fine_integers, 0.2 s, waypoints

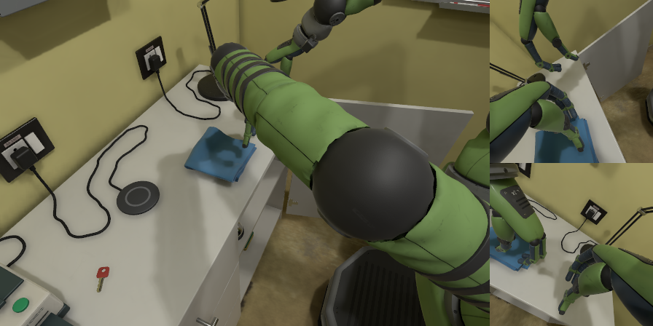R 621 -159 915, -7 0 -100, 100 0 -7, 40, tips 15 14 147, 23 68 144, 6 68 144. L 652 -5 868, -2 13 -99, -17 98 13, 40, tips 15 -13 146, 23 -68 144, 6 -69 144. Camera 412 539 1379, 29 -63 -72, -91 -41 0
62148,-15901,91494,-21819,-21867,798,3974,1494,1352,14672,2301,6829,14402,611,6821,14399,65167,-539,86761,2710,-31167,-2061,3990,1466,-1345,14636,2303,-6819,14379,610,-6851,14382

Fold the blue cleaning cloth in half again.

62159,-15892,91481,-21819,-21865,804,3949,1505,1342,14675,2299,6836,14399,608,6828,14395,64904,-1468,84366,657,-31275,-2140,4006,1456,-1346,14630,2307,-6898,14385,614,-6930,14390
